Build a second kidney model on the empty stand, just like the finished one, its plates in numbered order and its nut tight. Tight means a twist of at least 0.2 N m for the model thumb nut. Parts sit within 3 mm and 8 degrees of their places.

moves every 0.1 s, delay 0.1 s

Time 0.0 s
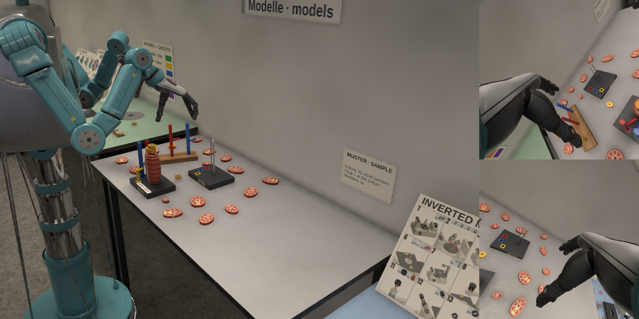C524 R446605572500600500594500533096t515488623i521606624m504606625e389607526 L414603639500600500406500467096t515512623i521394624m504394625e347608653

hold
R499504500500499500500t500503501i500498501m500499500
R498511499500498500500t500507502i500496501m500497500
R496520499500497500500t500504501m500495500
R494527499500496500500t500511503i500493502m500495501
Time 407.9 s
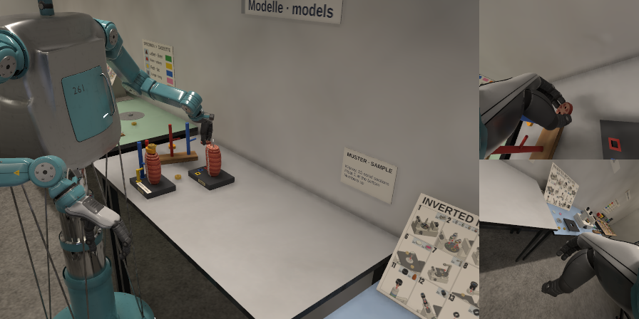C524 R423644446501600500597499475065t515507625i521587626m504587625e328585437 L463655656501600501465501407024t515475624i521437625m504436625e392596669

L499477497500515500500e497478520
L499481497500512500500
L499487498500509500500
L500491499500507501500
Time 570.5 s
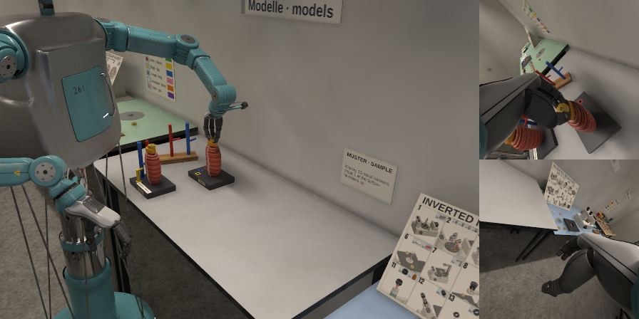C524 R423644446501600500597499475065t515507625i521587626m504587625e328585438 L474640617500600500549500413017t516471624i522439625m505438625e447562644

L499500499500516499500
L499500499500516500500
L498500499500516500500
L498500499500516500500
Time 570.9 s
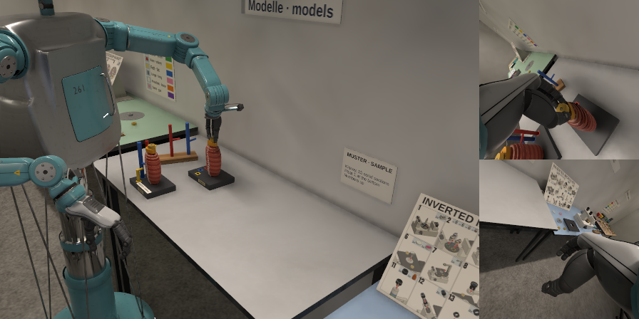C524 R423644446501600500597499475065t515507625i521587626m504587625e328585438 L474640617500600500528500404017t516471624i521439625m504438625e447560645

L499500499500516500500e500493503
L499500499500516500500
L499500499500516499500
L498500499500514499500
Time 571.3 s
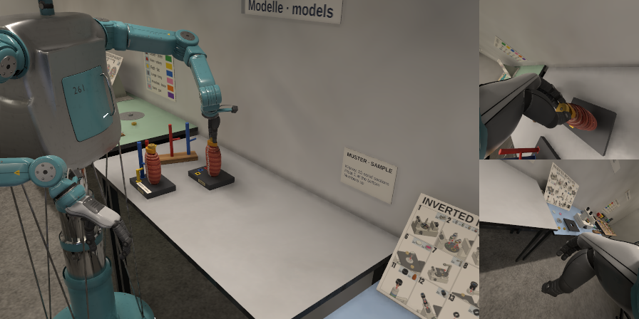C524 R423644446501600500597499475065t515507625i521587626m504587625e328585438 L474640617499600500505500400017t516471624i521438625m504438625e446558647

L498500500500511500500
L499500500500508500500
L499500499500506500500
hold
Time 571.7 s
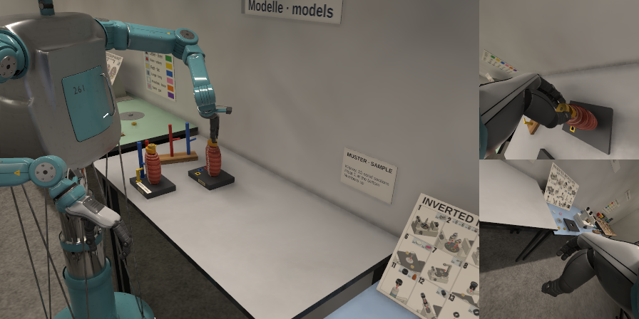C524 R423644446501600500597499475065t515507625i521587626m504587625e328585438 L474640617500600500491500400017t517471624i521439625m504438625e446558648

Lt497478493
hold
L498500500
hold
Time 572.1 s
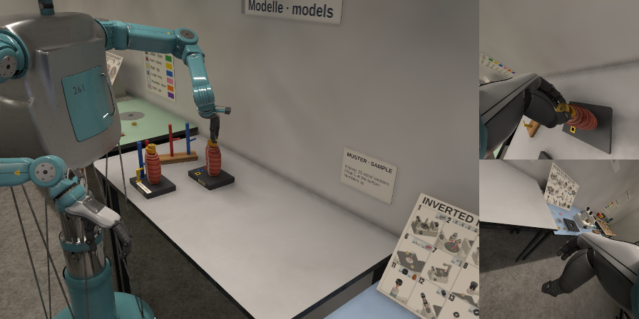C524 R423644446501600500597499475065t515507625i521587626m504587625e328585438 L474640617500600500489500401017t516471624i521438625m504438625e446557648

Lt498484495i500512496m500506498
Lt499494499i500504499m500502500
Lt500501500i500499500m500499500
Lt500501500i499499500m500499500
Lt499502500i499499500m500498500
Lt499502500i500498500m500498500
Lt499505500i500494500m500494500
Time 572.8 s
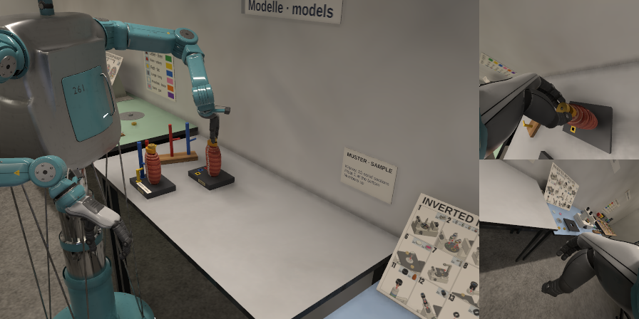C524 R423644446501600500597499475065t515507625i521587626m504587625e328585438 L474640617500600500489500401023t517474625i521435626m504436626e446557648

Lt499508499i500490499m500491499
Lt499506500i500492500m500493500
Lt499503500i500496500m500496500
Lt499500500
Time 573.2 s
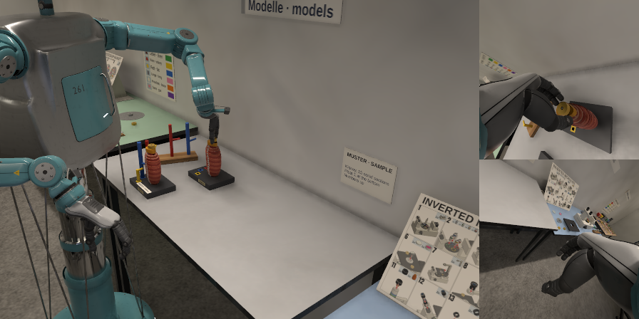C524 R423644446501600500597499475065t515507625i521587626m504587625e328585438 L474640617500600500489500401039t516481625i521426625m504427625e446558648

L500498500500499500500
L499496500500496500500
L500497500500490500500
L500499500500485500500
L500500499500478500500
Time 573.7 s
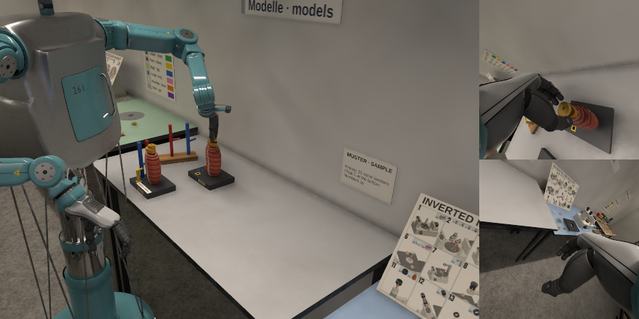C524 R423644446501600500597499475065t515507625i521587626m504587625e328585438 L474639617500600500499500400038t515480624i521426625m504427625e446558647

L500500500500470500500
L500500500500463500500
L500500500500458500500
L500500500500456500500
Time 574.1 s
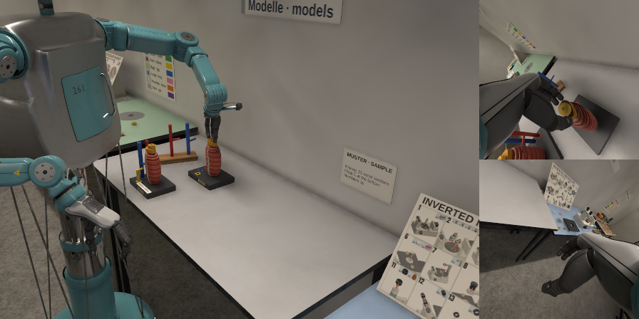C524 R423644446501600500597499475065t515507625i521587626m504587625e328585438 L473639617500600500544500410038t515480624i521426625m504427625e447561644

L500500500500455500500
L500500500500455500500
L500500500500456500500
L501500500500456499500
